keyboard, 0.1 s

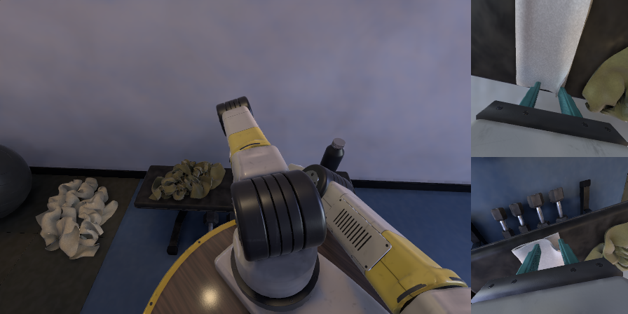R 25 926 603, -18 94 28, -98 -20 5, 44. L 26 930 825, 1 98 21, -100 0 6, 44. Camera 1404, 0 71 70, 100 0 0

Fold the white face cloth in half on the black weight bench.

R> a1 r4 z11 L> r5 z11
